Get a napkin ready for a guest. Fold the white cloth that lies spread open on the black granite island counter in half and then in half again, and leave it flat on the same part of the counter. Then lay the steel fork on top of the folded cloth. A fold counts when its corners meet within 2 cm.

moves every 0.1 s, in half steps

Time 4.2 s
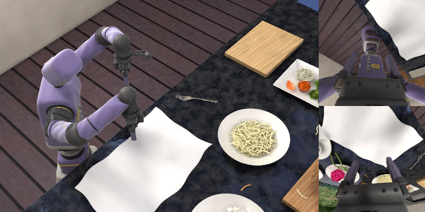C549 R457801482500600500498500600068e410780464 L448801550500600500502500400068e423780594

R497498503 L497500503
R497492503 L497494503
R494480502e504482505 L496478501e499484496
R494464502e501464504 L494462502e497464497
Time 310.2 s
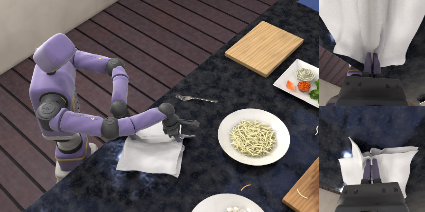C549 R498849504524597497487500401003e434798484 L451849509521598497487500401004e432801566

hold
hold
hold
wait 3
R493498501
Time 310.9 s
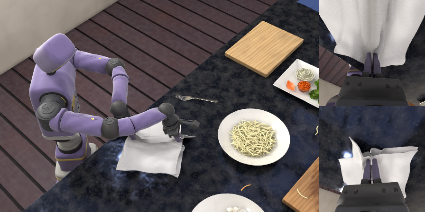C549 R498849504524597497487500401003e434798484 L451849509521598497487500401004e432801566

hold
hold
hold
R493508504500498500500 L497502503
R489518506500496500514 L497506503
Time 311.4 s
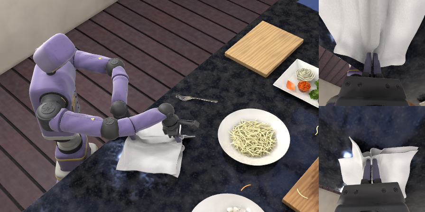C549 R498850504524597497488500401003e434799484 L451849509521598497487500401004e432801566

R490524503500496500508 L497506503
R491526502499498498528 L497506503
R491520502 L497506503
R494510502500500500522 L497504503
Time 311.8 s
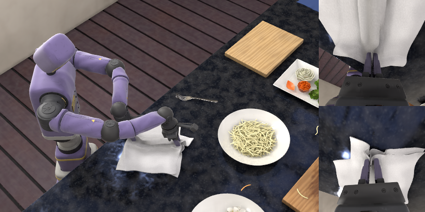C549 R497856504524597497489500401015e434801483 L451851509521598497487500401004e432802566

R494510502 L497502503
R494512502
R494516502
R494520502
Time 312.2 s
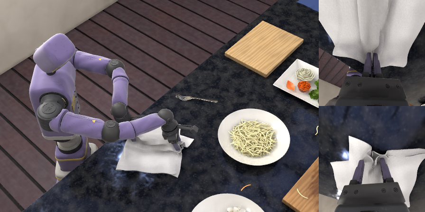C549 R497859504524597497490500401038e434803484 L451852509521598497487500401004e432802566

R494520502
R494516502500500500496
R494510499
R494508499
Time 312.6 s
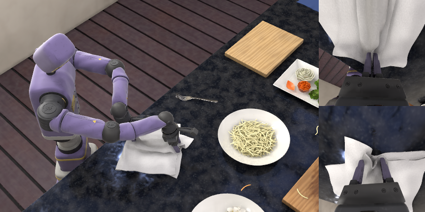C549 R497862504524597498489500401036e434805485 L451852509521598497487500401004e432802566

R496508501500500500490
R496508501498500501490
R494508499498500501492
hold
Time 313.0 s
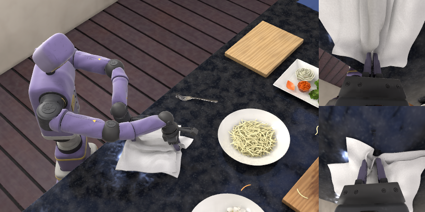C549 R497862505524597498490500401021e434805486 L451852509521598497487500401004e432802566

hold
R494508499497500500490
hold
R494508499500500500500
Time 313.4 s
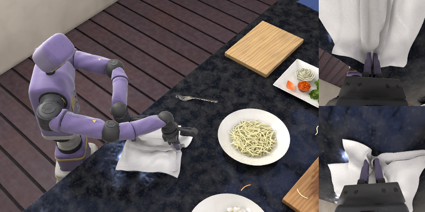C549 R497862505524597497489500401014e434805486 L451852509521598497487500401004e432802566

hold
R494508499500500500493
R494508499498500501493
hold
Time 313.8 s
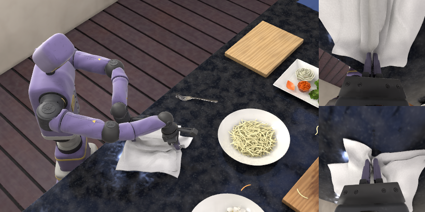C549 R497862504524597497489500401007e434805485 L451852509521598497487500401004e432802566

hold
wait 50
R496506501
R496504501
hold
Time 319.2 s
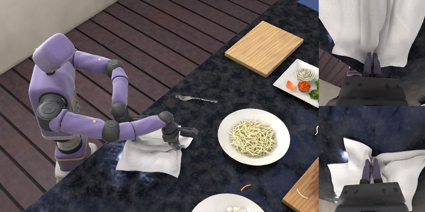C549 R497862504524597497489500401006e434805486 L451852509521598497487500401004e432802566

R494502502
R494502502499500498490
hold
hold
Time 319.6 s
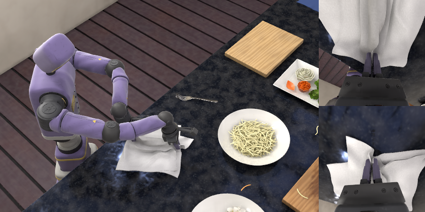C549 R497862504524597497489499401003e434805485 L451852509521598497487500401004e432802566

hold
hold
hold
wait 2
R496488501 L497496503
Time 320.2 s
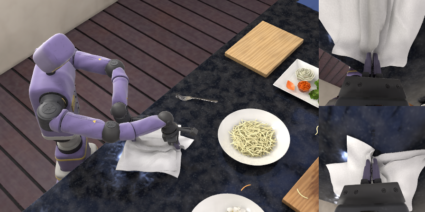C549 R497862504524597497489499401003e434805485 L451852509521598497487500401004e432802566

R497472503500498500500 L497494503
R497456503 L495488504e502488499
R496446501500502500500 L497482505
R496442501500504500500 L499474508500502500500
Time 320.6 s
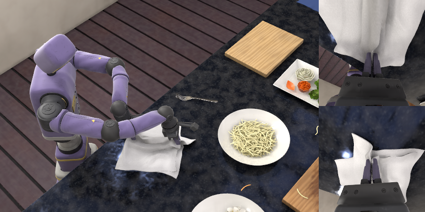C549 R497852504524597497489500401003e434801483 L451849510521598497487500401004e432800567

R497446503500504500500 L500470513500504500500
R497454503500506500500 L500472513500506500500
R497464503500506500500 L499476511500506500500
R496480501 L498486507
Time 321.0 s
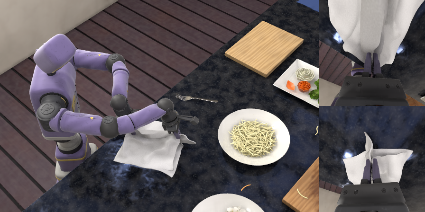C549 R498843504524597496485500401003e434796484 L452843512521598496483500401004e433797569

hold
R496498501 L497498503
hold
hold
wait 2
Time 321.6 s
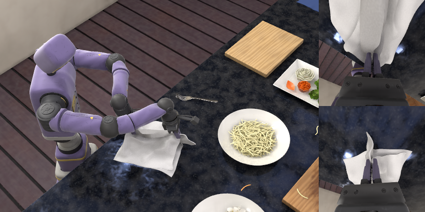C549 R498843504524597496485500401003e434796484 L452843512521598496483500401004e433796569

hold
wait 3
R494506505500502500500 L496510511500504500500
R492516509500504500500 L495524519500508500500
R493524514500504500500 L495536525500510500500
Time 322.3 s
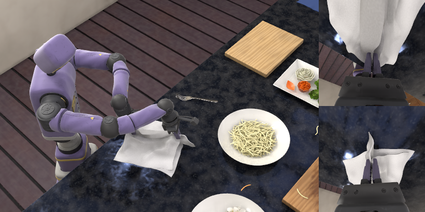C549 R498846505524597496483500401003e434797484 L452847514521598495479500402004e434798571

R491528515500504500500 L495542528501512502500
R490532513499506498500 L495544528501512502500
R492532512 L494544524500512500500
R492528512500504500500 L494540515500510500500
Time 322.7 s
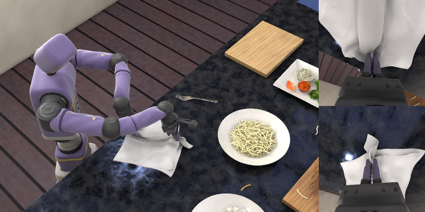C549 R497853508524597495480500402003e435800486 L451857519520598494470500405004e434804577

R490522510500506500500 L495534509500506500500
R491518508 L495528507
R494512505500504500517 L497522505500502500516
L499514508
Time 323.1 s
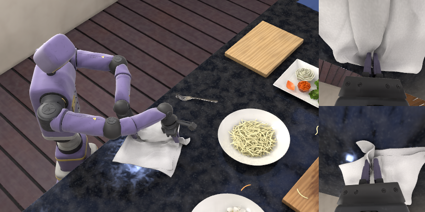C549 R496857509523597494476500403016e435802487 L451862520520598493467500406007e434807578

R494500502500500500530 L502506512500500500526
R494496502 L501502514
R496494501500500500512 L501502514500498500512
R496486501 L503502513
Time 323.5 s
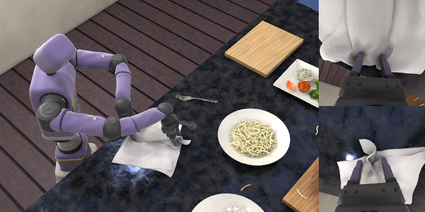C549 R496856509523597494477500403046e435802487 L452863522520598493468500405040e434807580

R494478502 L503502513500500500510e499498508
R494470502 L501502514e499496508
R496464501 L501502514500500500511e499500508
R496464501 L503502513e499504508
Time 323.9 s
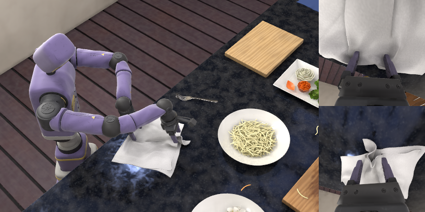C549 R496850509523597494477500403046e435799487 L452863525520598493467500405059e434807582

R497468503 L503502513500500500505e501500507
R497476503 L501502514
R494482502 L500502513
R494490502 L500502510
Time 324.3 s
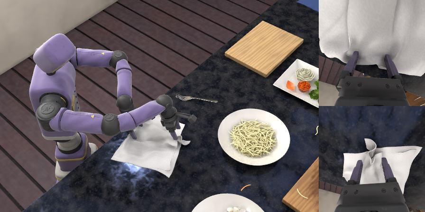C549 R496845510523597494477500403046e435796487 L453863527520598493467500406063e434806584

hold
hold
R473496486500504500503 L498480501500498500494
R449496467500508500500 L500458503500498500490
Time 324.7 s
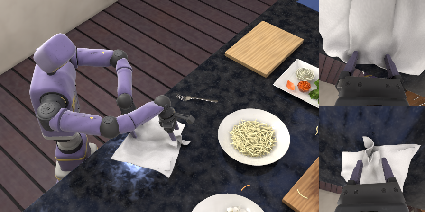C549 R493845507523597494475500403049e434796483 L454860527520598493468500405064e434805585

R433498454500510500500 L512448505499502498500
R430502449500512503494 L531454513499504496484
R440508456501510507500 L558466523498504494500
R452514464503508510493 L578478529496504493495
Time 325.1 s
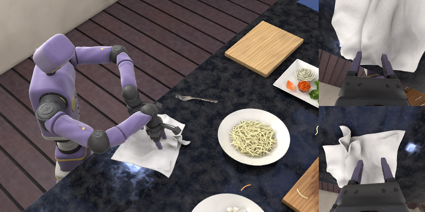C549 R480846497521598493467500405042e426795467 L463851530522597491465500406043e434801587

R455520464503508510500 L591488526497506490500
R453524461503508510500e477504469 L592498517495506488496
R448528460505508512500 L589510510494506487500
R451532463503508510500 L580522506496506485500
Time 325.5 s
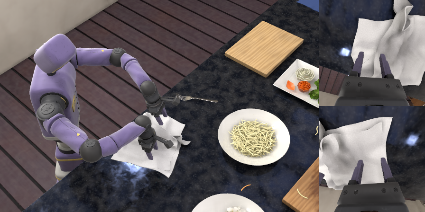C549 R470852488513599495462500408042e419797459 L484852533529595487461499408038e434802584

R464542472502506509503 L553536505497504490500
R479548487 L527546504498500494500
R489542496 L511542504499500496500
R494532499 L500534503499500496503e496514483
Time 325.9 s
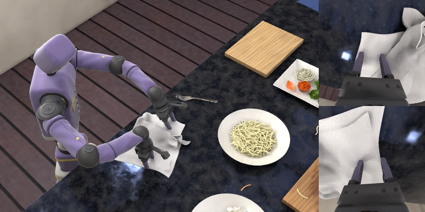C549 R467862485510599495460500408042e417801456 L491861533532594485459500409038e433808578

R493516495500500500503 L494520502
R490504485500498500503
R489504478500498500497 L495506504501500502493
R490504475
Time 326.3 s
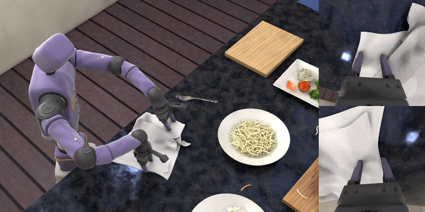C549 R465863482510599496461500408044e415801455 L491862534533593486459500409041e433808578

R490504472500498500500
R488504473
R488504473500498500500 L496506501
R488504473
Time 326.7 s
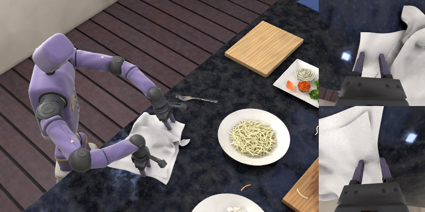C549 R463863476510599496462500407039e411801452 L491862534533593486460500409034e433808577

R489504478500498500500
R492504484
R494504489498498501505 L496504501500500500505
hold
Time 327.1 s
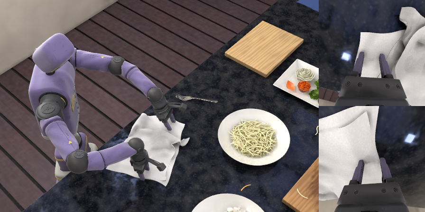C549 R462863473509599496464499407039e409801450 L491862534533593486459500409039e433808577

R497504500500500500500
L496506501500500500496
R497504503500500500496
hold
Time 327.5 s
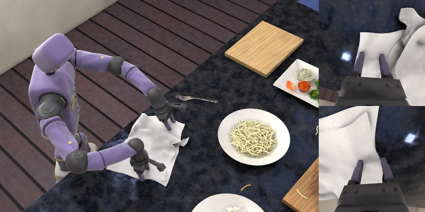C549 R462863472510599496463500407041e409801450 L491862533533593486459500409036e433808577

hold
hold
hold
hold
L495506504498500501504
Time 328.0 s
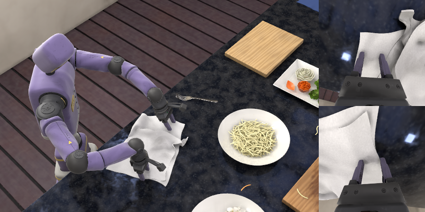C549 R462863472510599496463500407040e409801450 L491862533533593485459500409035e433808577

R497504500500500500504
hold
R496502495 L497506503500498500496
R492502491499500498496
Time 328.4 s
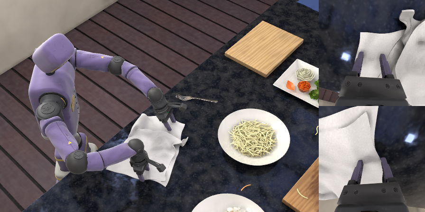C549 R462863472510599496463500407044e409801450 L491862533533593485460500408038e433808577

R493502488 L495504504500500500500
R492494491 L494494502
R493470495498500501500 L496468501
R502446506499498498500 L487442497
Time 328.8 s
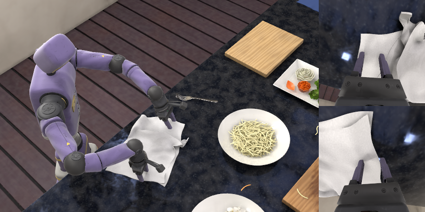C549 R462859470510599496463500407039e406800449 L491858533533593485460500409035e434807578

R519432520498494494500 L470438489500500503500
R541436537496490493500 L452448477502500506500
R558452551495484488504 L437466464504500507500
R568468560496480485500 L426482455504500507503
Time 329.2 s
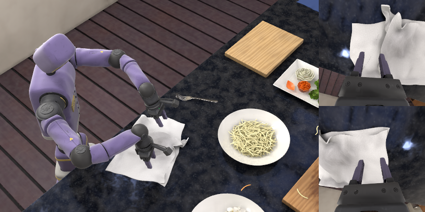C549 R472847478518598494473499404043e413796453 L480848527530595487460500408035e434801580

R570480566496478483500 L422492450502500509500
R567488569498476481497 L421500446502500509497e498494463
R562494568498476481500 L419508443504500507500
R556496571498476481500 L423518444502500506492
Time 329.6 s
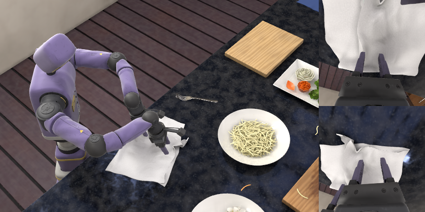C549 R488844493530595496490499400040e424796464 L463849514525596490460500408030e434799574

R554496575499476480500 L434528451501500504500
R551498574501476479500e532504554 L451536465501500504500
R540502568500476482500 L473542483
R530506555501480486500 L490544498
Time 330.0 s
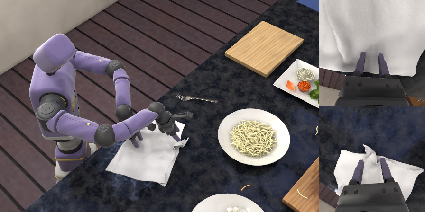C549 R498845508542591503508499400040e430796475 L455858508523597490460500408030e432804567

R520508543501484489500 L495540504
R510506528501490492500 L495530504
R501502514 L496514501
R498500504500498497500
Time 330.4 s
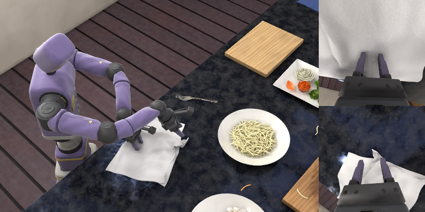C549 R501846513546588506514499401040e432798479 L455862508523597490460500408030e432807566

hold
hold
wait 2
R497500500
hold
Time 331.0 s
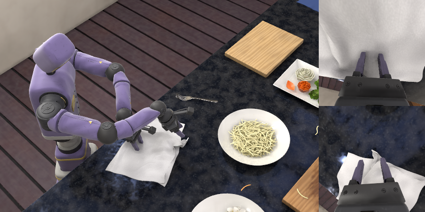C549 R501846512547588506514499401040e432798479 L455862508523597490460500408030e431807566

hold
R507502499500490500505
R516508497500478500504
R517522496500472500500
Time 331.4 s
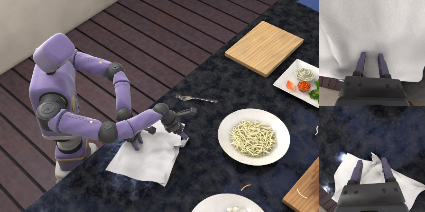C549 R504848512545588511525499403044e433800480 L455862508523597490460500408030e431807566

R515536496500472500500
R509544498502474499500
R500548500500480497500
R496542501499486498500
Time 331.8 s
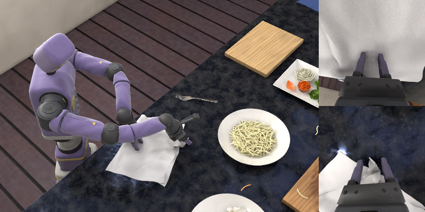C549 R507858511543588519542499409044e433806483 L455862508523597490460500408030e431807566

R496530501500492500500
R494516502
hold
hold
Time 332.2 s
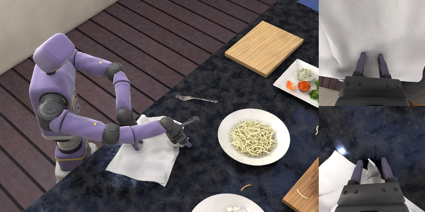C549 R507862511542588521544500410044e433809485 L455862508523597490460500408030e431807566

R494498499500500500478
hold
R493496501
hold
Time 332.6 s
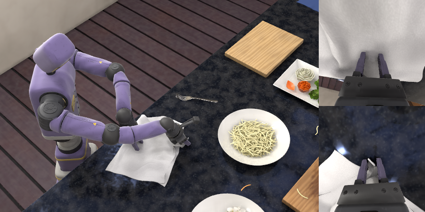C549 R506862511542588521544500410022e433809485 L455862508523597490460500408030e431807566

hold
R494498502
R494498502499500498485
R493498501
R493498501500500500500
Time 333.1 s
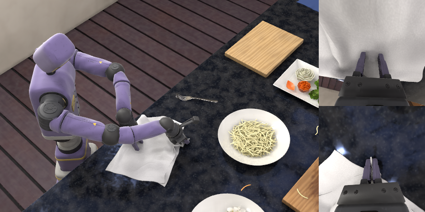C549 R506862511542588520544499410004e433809484 L455862508523597490460500408030e431807566

hold
hold
hold
R493496501500500500495
hold
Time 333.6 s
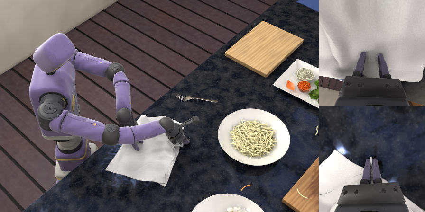C549 R506862511542588520544500410004e433809484 L455862508523597490460500408030e431807566

R493498501
hold
hold
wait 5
R493496501
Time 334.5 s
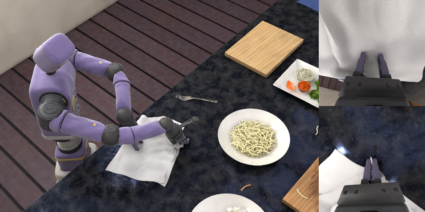C549 R506862511542588520544500410003e433809484 L455862508523597490460500408030e431807566

R491496502
hold
hold
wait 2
R500484510500500497500
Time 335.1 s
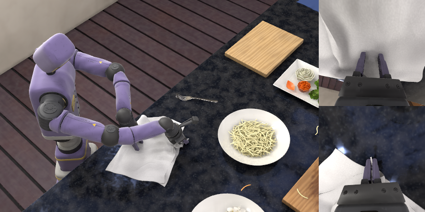C549 R506862511542588520544500410003e433808483 L455862508523597490460500408030e431807566

R505468519502500496500
R508466532509504498500
R510468544514506499500
R510478549522510498500
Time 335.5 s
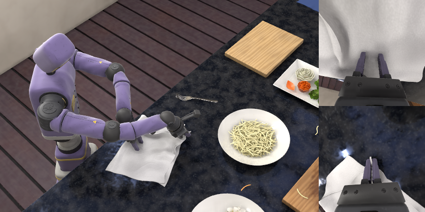C549 R509855517544586525542505409003e434806487 L455862508523597490460500408030e431807566

R506486552527514498500
R503496547526514497500
R500502541523512497500
R498506533519510495500
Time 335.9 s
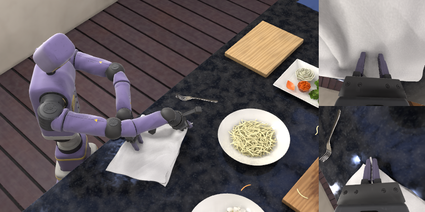C549 R511854528549579536533522408003e435808492 L455862508523597490460500408030e431807566

R496506524515508496500
R495502512
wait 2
R493498501
hold
